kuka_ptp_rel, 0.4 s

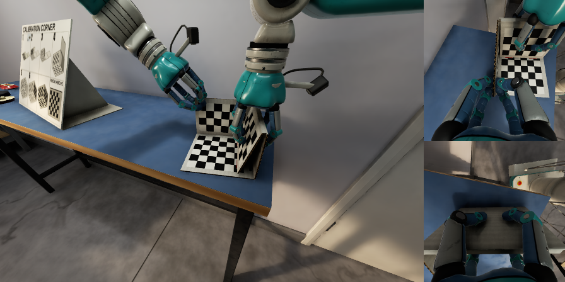R joints 76 32 -73 100 79 -87 -45, 414 -63 875, 1 1 -100, -61 79 0, 32, tips 0 -26 121, 27 0 121, 0 20 121, -21 0 122. L joints 113 32 -140 86 -145 -33 15, 504 49 911, 0 -68 -73, -75 -49 46, 0, tips 0 8 121, 6 0 122, 0 -6 121, -9 0 122. Torso joints 430. Base. Head 3 36. Camera 163 5 1039, 81 4 -58, 5 -100 0

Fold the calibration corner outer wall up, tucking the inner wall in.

R: GRIP(0.0)
R: SET_thumb({thumb_x 0.0, thumb_y 3.4, thumb_z -2.0})
R: SET_index({index_x -4.3, index_y 0.0, index_z -3.0})
R: SET_middle({middle_x 0.0, middle_y -2.6, middle_z -3.0})
R: SET_ring({ring_x 3.6, ring_y 0.0, ring_z -4.0})
L: GRIP(0.0)
L: SET_index({index_x 0.0, index_y 0.5, index_z 0.0})
